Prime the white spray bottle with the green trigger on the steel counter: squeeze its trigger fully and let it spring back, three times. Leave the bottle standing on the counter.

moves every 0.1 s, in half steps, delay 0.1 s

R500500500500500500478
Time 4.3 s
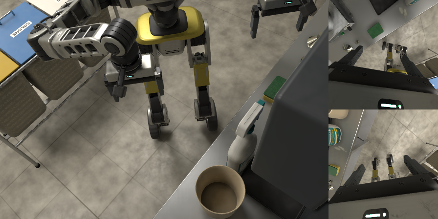C558 R464668364500600500400500492110e406642395 L558656399500600500400500492110e593612461

R506502498495498497500
R514504498488496493500e487494506
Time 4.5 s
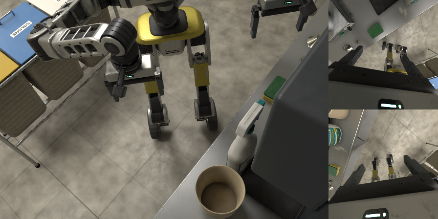C558 R464668364500600500400500492095e406642395 L558656399500600500400500492110e593612461

R524508498480492489500
R534510495473490485500
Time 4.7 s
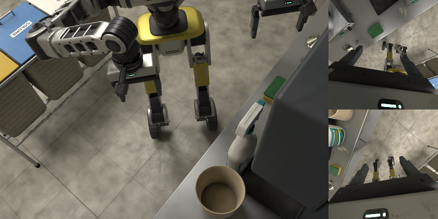C558 R466668363503600494401503490088e405641395 L558656399500600500400500492110e593612461

R540512493470488481500
R540510493469488479500
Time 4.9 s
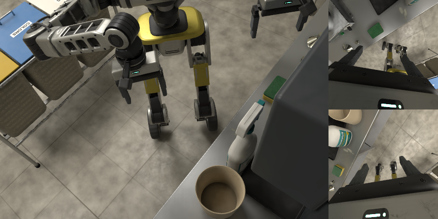C558 R470670363510598484401507485088e403642396 L558656399500600500400500492110e593612461

R538510496468488480500
R538510496468488482500
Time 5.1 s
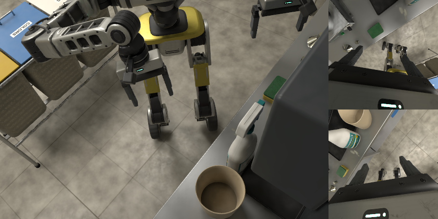C558 R475671362520593470403513478088e399645396 L558656399500600500400500492110e593612461

R540508493468486482500
R540506493470486481500
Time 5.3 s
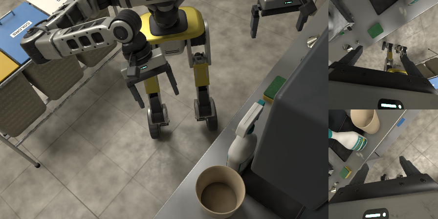C558 R478672361525589463405516473088e398646397 L558656399500600500400500492110e593612461

R538506494470488481500
R538506494468488480500
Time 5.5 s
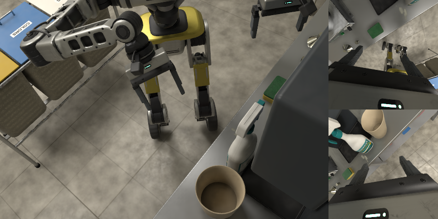C558 R483672361533583454408519467088e397648397 L558656399500600500400500492110e593612461

R536506494468488480500
R536506496468488482500
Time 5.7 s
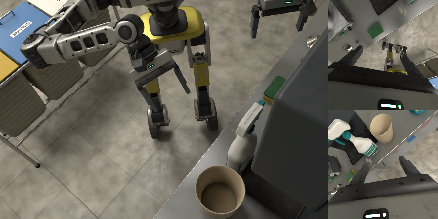C558 R487673360541574446411521460088e395651397 L558656399500600500400500492110e593612461

R536504496468488482500
R536504494468488482500
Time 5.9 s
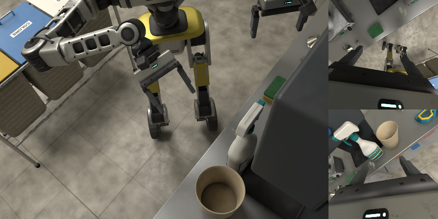C558 R492674359550561439415522452088e394656397 L558656399500600500400500492110e593612461

R536502494470488481500
R536502496469486479500
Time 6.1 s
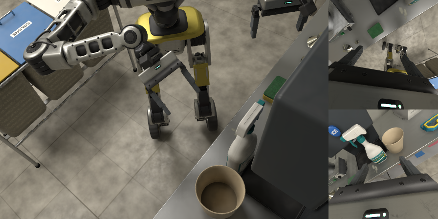C558 R495674359557551435419521446088e394660397 L558656399500600500400500492110e593612461

R534502497468486480500
R532502495468488482500
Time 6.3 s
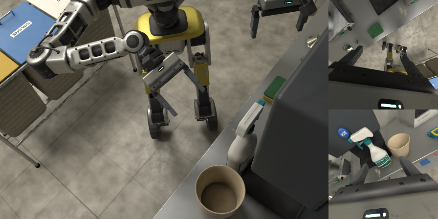C558 R498674358562541433422521441088e394663398 L558656399500600500400500492110e593612461

R528500497473490485500
R520498499480492489500
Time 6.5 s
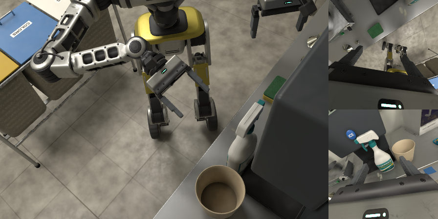C558 R502674358568527432427518434088e394671398 L558656399500600500400500492110e593612461

R516498500485494492500e511566509
R517498502487494491500e529616523
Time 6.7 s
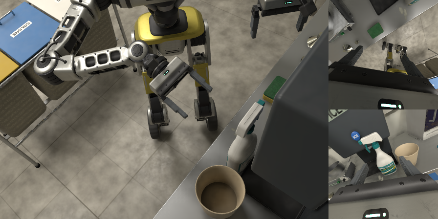C558 R504674358570521432429516431088e395676399 L558656399500600500400500492110e593612461

R517500502487494491500e553654544
R514498496485496492500e577670568
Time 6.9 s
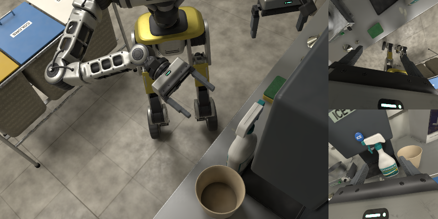C558 R506674358573516433431516429088e400692403 L558656399500600500400500492110e593612461

R512502492483496490500e587654584
R512502492480494487500e570608576
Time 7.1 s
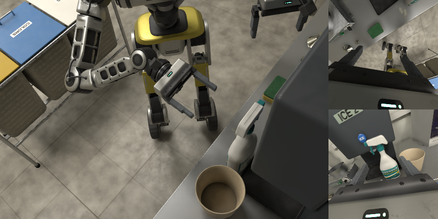C558 R508674358575510434433514427088e409709411 L558656399500600500400500492110e593612461

R534506487482496488500e573568557
R568512477490498494500e615550550
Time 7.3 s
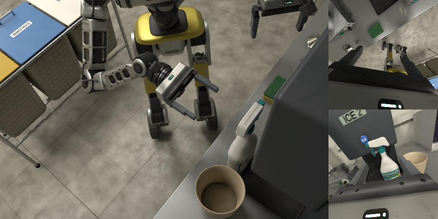C558 R509674357576503435435512425088e413713415 L558656399500600500400500492110e593612461

R583516471e629532540
R569512473e598510523
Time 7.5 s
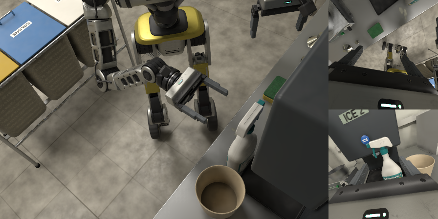C558 R518676354576501435436511424088e424719420 L558656399500600500400500492110e593612461

R542504478e554498508
hold
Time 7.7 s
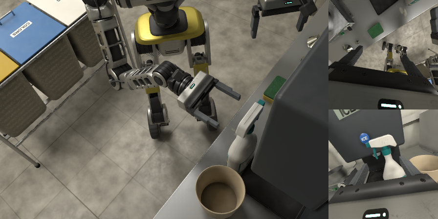C558 R524677350576501435436510424088e437719422 L558656399500600500400500492110e593612461

R504500499
hold
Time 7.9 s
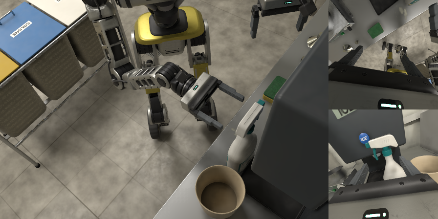C558 R525677350576500435436510424088e438719422 L558656399500600500400500492110e593612461

R500500500
R509498494499500498500
R521496480
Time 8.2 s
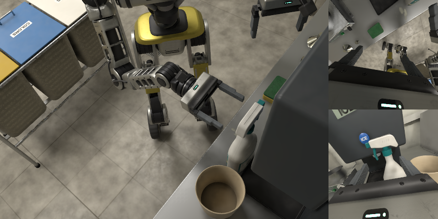C558 R525677350576500435436511424088e438719422 L558656399500600500400500492110e593612461

R537496467
R549496460e542472478
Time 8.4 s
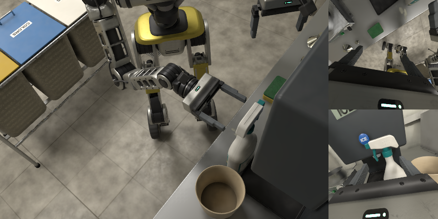C558 R527677348576500435436511424088e439718421 L558656399500600500400500492110e593612461

R551498459e542468478
R546500463e531466475
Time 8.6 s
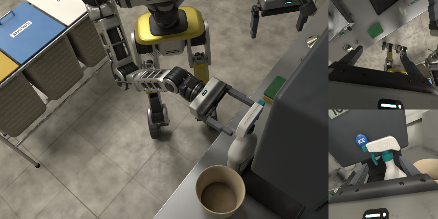C558 R534676343576500435436511424088e446713417 L558656399500600500400500492110e593612461

R533500470498500501487
R522500482
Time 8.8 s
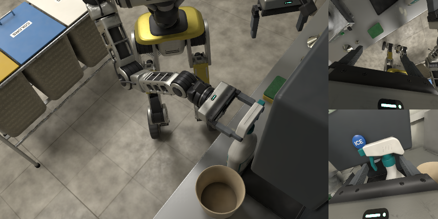C558 R537676340576500435436511424088e447711416 L558656399500600500400500492110e593612461

R512500491500500500487
R503500495
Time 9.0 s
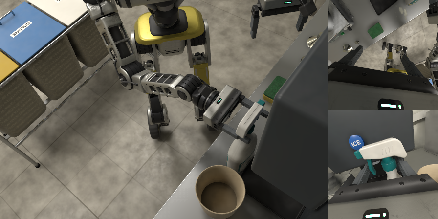C558 R540676337576499435436510424064e449709414 L558656399500600500400500492110e593612461

R497500497500500500490e492496492
R496500495500500500490e484494488
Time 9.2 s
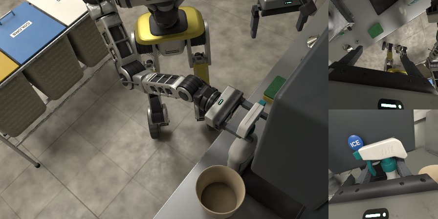C558 R540676337576500435436510424056e448708413 L558656399500600500400500492110e593612461

R496500495500500500490e489494491
R497500497500500500490e495498495
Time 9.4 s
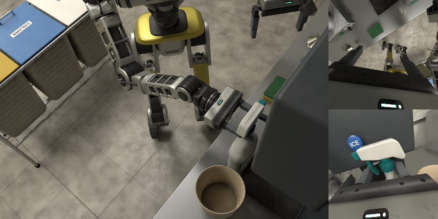C558 R540676336576500435436510424056e447708412 L558656399500600500400500492110e593612461

Re498500499
hold
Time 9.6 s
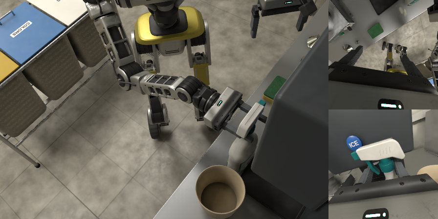C558 R540676336576499435436510424054e447708412 L558656399500600500400500492110e593612461

hold
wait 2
R502500501500500500514
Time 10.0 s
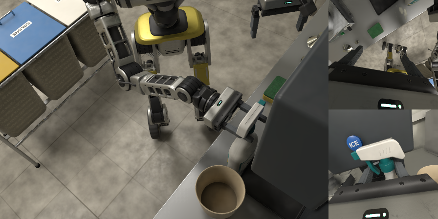C558 R540676336576499435436510424054e447708412 L558656399500600500400500492110e593612461

R503500503500500500521
R503502503e511506511
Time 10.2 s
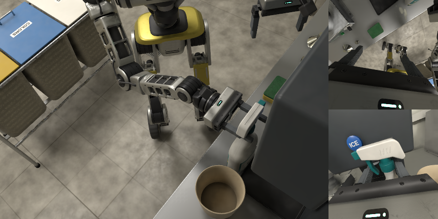C558 R540676336576499435436510424068e447708412 L558656399500600500400500492110e593612461

R503500503e513506511
Re507502504
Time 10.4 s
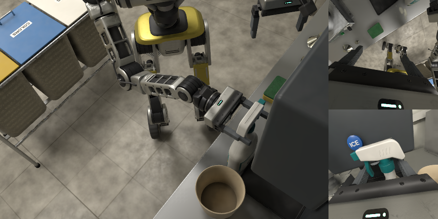C558 R540676337576499435436510424075e449709414 L558656399500600500400500492110e593612461

R500500500500502500487
R499500498
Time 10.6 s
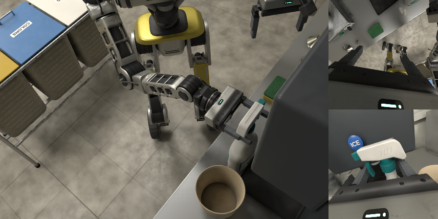C558 R540676337576499435436510424075e449709414 L558656399500600500400500492110e593612461

R497502497500500500485e492496492
R496502495e484494488
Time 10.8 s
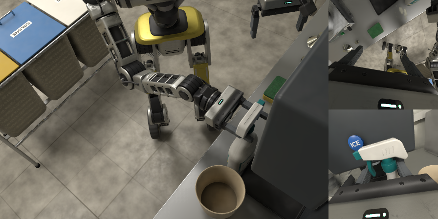C558 R540676336576499435435510425055e448708413 L558656399500600500400500492110e593612461

R495500495e487494489
hold
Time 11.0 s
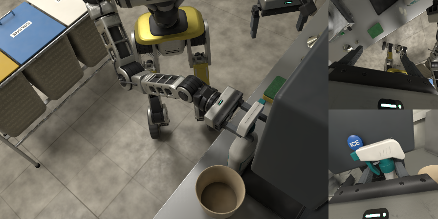C558 R540676336576499435436510424054e447708413 L558656399500600500400500492110e593612461

R498500499500500500492
hold
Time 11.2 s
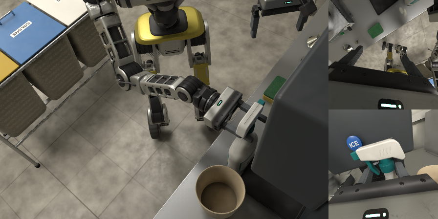C558 R540676336576499435436510424054e447708412 L558656399500600500400500492110e593612461

hold
R502500501500500500514
R503500503500500500521e511504509
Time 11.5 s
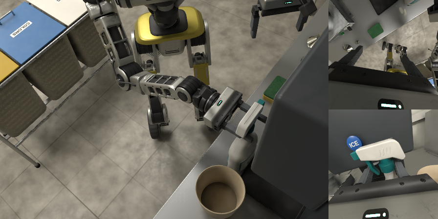C558 R540676336576499435436510424064e447708412 L558656399500600500400500492110e593612461

R503502503e513506511
hold
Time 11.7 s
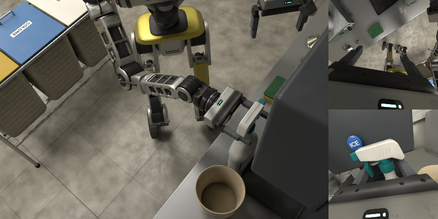C558 R540676336576499435436510424075e447708413 L558656399500600500400500492110e593612461

hold
R500498500500500500487
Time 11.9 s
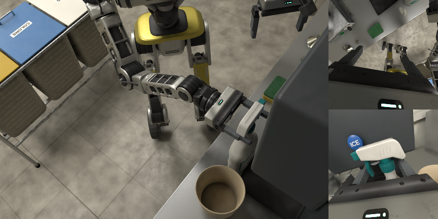C558 R540676337576499435436510424075e448709413 L558656399500600500400500492110e593612461

hold
R499500498500500500479
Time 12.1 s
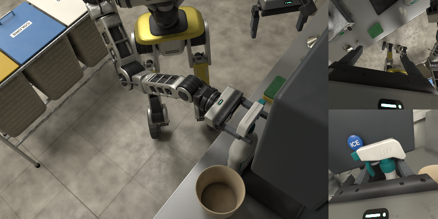C558 R540676337576499435436510424064e448708413 L558656399500600500400500492110e593612461

R496502495e489496491
R495500495e487494489
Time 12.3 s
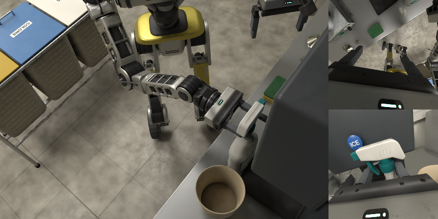C558 R540676336576499435436510424055e447708413 L558656399500600500400500492110e593612461

Re492496492
R499502498500500500492
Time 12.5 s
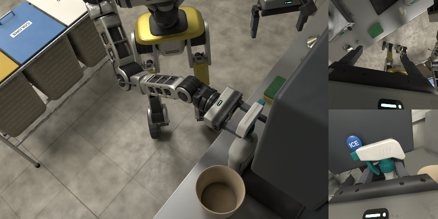C558 R540676336576499435436510424054e446708412 L558656399500600500400500492110e593612461

hold
hold
R501500502502500499515
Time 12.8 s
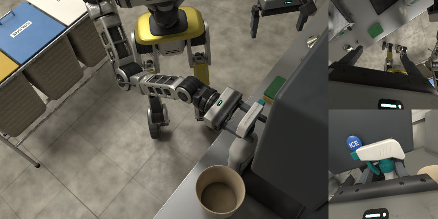C558 R540676336576499435436510424054e446708412 L558656399500600500400500492110e593612461

R503500503502500499538e511504509
R503502503e511506511
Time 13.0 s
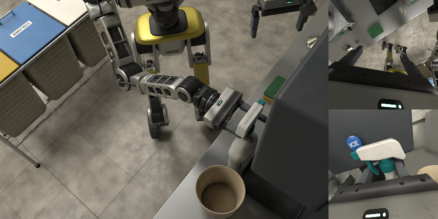C558 R540676336576499435436510424069e447708412 L558656399500600500400500492110e593612461

Re508504508
hold
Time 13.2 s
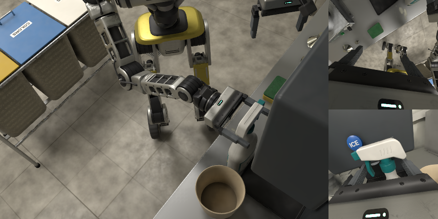C558 R540676337576500435436511424092e448708413 L558656399500600500400500492110e593612461

hold
R497500503
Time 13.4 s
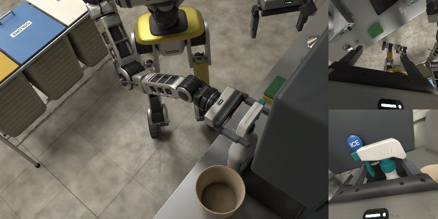C558 R540676337576499435436511424092e448708413 L558656399500600500400500492110e593612461

R492500508
R480500518
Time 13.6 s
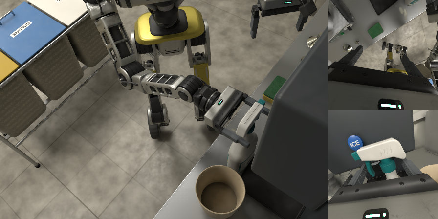C558 R540676337576499435436511424092e448709414 L558656399500600500400500492110e593612461

R466500528e482530524
R448500543e472542535
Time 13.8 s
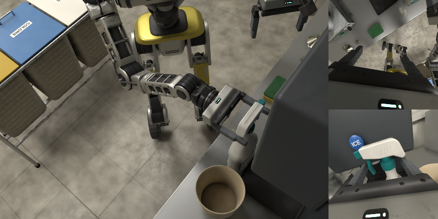C558 R537676339576500435436511424092e446712416 L558656399500600500400500492110e593612461

R432500556e457546539
R426500562
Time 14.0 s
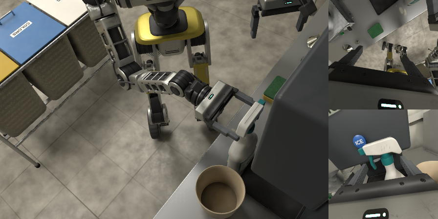C558 R531676345576500435436511424092e441717420 L558656399500600500400500492110e593612461

R427500561
R443500549
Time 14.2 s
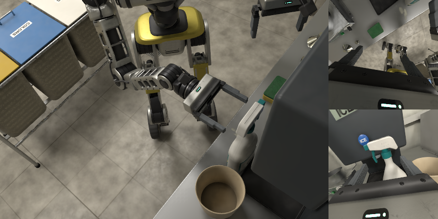C558 R523676352576500435435511424092e435721424 L558656399500600500400500492110e593612461

R459500534e456512512
R480500518
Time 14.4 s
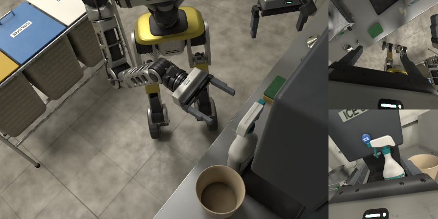C558 R517676356576499435435511424092e431723426 L558656399500600500400500492110e593612461

hold
hold
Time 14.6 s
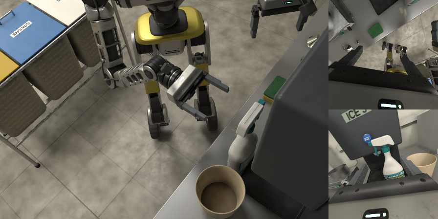C558 R515676358576500435435511424092e429723426 L558656399500600500400500492110e593612461

hold
hold
